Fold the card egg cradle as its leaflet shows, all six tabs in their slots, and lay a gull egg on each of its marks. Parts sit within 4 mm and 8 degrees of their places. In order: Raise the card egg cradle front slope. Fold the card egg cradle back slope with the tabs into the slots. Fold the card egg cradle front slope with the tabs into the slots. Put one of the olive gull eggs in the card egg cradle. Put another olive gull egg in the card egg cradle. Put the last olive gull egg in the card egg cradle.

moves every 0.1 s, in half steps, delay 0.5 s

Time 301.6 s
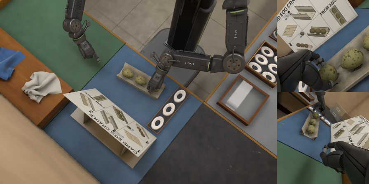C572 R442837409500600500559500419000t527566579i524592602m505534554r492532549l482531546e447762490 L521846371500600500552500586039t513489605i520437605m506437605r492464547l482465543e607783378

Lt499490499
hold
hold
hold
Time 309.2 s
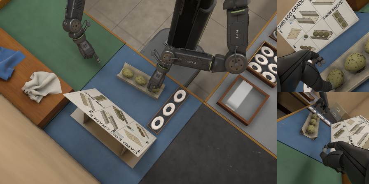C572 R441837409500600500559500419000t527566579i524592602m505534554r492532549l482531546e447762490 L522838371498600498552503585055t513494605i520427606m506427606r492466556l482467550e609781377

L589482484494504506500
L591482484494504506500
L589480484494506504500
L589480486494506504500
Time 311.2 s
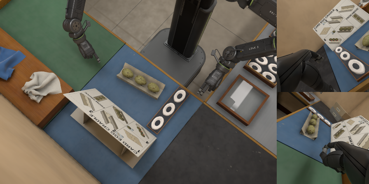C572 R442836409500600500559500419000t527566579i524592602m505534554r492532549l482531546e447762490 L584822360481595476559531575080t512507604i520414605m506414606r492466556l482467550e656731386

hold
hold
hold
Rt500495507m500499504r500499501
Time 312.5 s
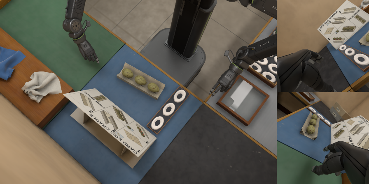C572 R442836409500600500559500419053t519512607i519590604m504564604r491548596l481536581e447762490 L596820359478594474560534572080t512507604i520414605m506414606r492466556l482467550e658723389

Rl500501500
hold
hold
Rl500501499
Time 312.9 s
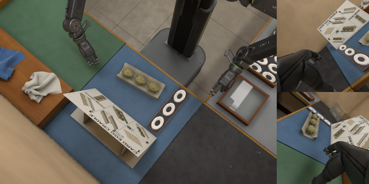C572 R442836409500600500559500419081t513490603i518589604m504589605r490588602l477585587e447762490 L596820359478594474560534572080t512507604i520414605m506414606r492466556l482467550e658723389

hold
hold
hold
hold
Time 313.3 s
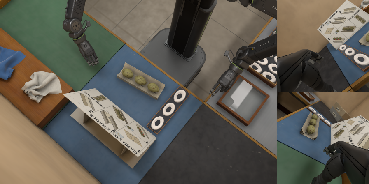C572 R442836409500600500559500419081t513489603i518589604m504590605r490590602l476587586e447762490 L596820359478594474560534572080t512507604i520414605m506414606r492466556l482467550e658723389

hold
hold
hold
hold
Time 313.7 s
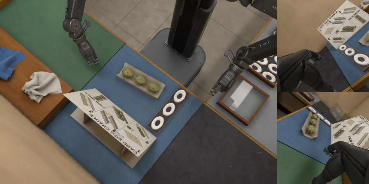C572 R442836409500600500559500419081t513489603i518589604m504590605r490590602l477585587e447762490 L596820359478594474560534572080t512507604i520414605m506414606r492466556l482467550e658723389

hold
hold
hold
hold
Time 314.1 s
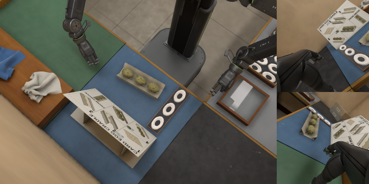C572 R442836409500600500559500419081t513489603i518589604m504590605r490590602l477585587e447762490 L596820359478594474560534572080t512507604i520414605m506414606r492466556l482467550e658723389

done
